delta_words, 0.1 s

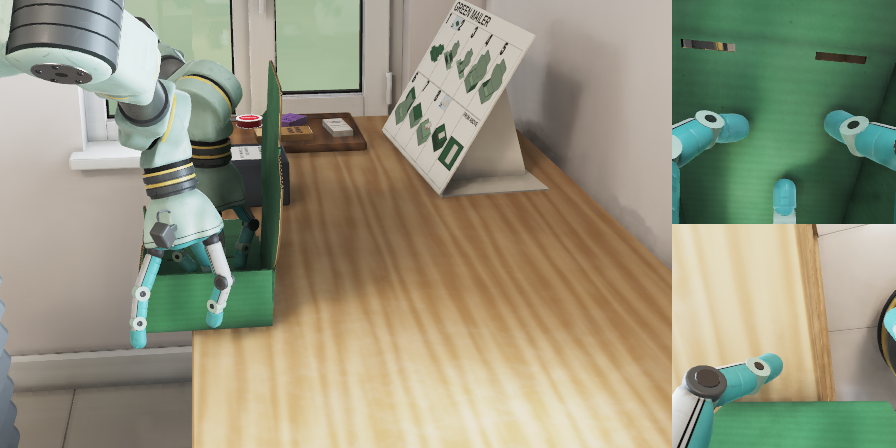R -154 534 1153, 23 96 -19, -80 29 52, 100, tips 0 -10 147, 70 43 147, -73 34 147. L -166 559 1363, 1 100 0, 74 -1 67, 60, tips 0 40 146, 31 -18 145, -33 -19 145. Base. Camera 1355, 0 34 94, 100 0 0

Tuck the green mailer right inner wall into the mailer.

R right 8 away 1 tipnear 3 ccw 8 tipleft 1 close 15t500500499i499500500m508496503 L left 3 down 11 away 2 tipleft 1 open 10t500503501i506496502m496497501 B500500500
